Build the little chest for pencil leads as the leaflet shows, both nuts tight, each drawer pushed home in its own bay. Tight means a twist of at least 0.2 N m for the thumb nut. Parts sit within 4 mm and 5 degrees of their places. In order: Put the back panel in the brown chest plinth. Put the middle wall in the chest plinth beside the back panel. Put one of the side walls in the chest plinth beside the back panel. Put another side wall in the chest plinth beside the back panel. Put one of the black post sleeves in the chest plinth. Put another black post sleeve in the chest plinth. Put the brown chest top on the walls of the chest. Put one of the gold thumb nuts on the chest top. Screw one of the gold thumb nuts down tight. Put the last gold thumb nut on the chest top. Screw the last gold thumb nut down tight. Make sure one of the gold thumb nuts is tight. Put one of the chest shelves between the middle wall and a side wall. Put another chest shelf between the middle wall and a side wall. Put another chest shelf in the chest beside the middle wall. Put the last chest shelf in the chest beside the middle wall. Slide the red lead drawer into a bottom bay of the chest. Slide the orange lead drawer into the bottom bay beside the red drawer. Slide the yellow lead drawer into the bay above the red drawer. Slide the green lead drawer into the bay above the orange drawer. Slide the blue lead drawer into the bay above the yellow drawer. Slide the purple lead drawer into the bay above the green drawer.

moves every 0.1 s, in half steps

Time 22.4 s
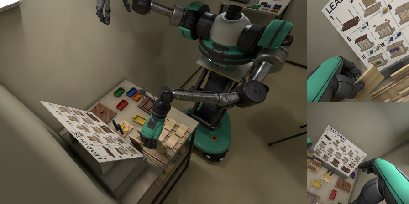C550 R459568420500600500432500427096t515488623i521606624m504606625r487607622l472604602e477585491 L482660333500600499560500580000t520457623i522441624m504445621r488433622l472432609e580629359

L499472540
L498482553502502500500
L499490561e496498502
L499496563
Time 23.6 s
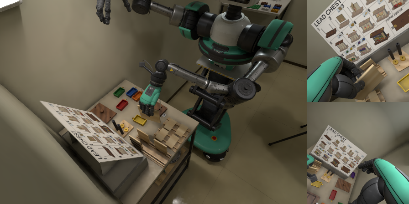C550 R459568420500600500432500427096t515488623i521606624m504606625r487607622l472604602e477585491 L479658372500600500563500577000t520457623i522441624m504446621r488433622l472432609e574632365

L487522558500502500500e481504522
L487524558e482498518
L489526560500502500500e482488516
L491528559e484478514
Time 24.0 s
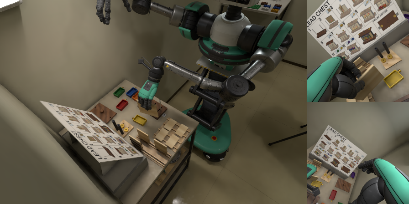C550 R459568420500600500432500427096t515488623i521606624m504606625r487607622l472604602e477585491 L476664385501600500564500577000t520457623i522441624m504446621r488433622l472432609e570631370

L491524557500502500500e484472514
L490528556e482472516
L490530552502502500500e480476520
L490532550
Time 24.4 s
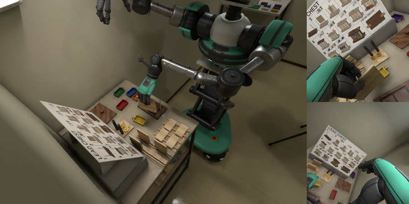C550 R459568420500600500432500427096t515488623i521606624m504606625r487607622l472604602e477585491 L474670397501600500565499576000t520457623i522441624m504446621r488433622l472432609e566626374

L493536545
L496538535500502500500
L497534525
L500528516
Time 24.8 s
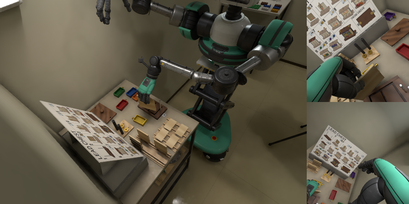C550 R459568420500600500432500427096t515488623i521606624m504606625r487607622l472604602e477585491 L473678405501600500566499575000t520457623i522441624m504446621r488433622l472432609e563629379

L501520512500500502500
L501510506
L500502502
Le498492500
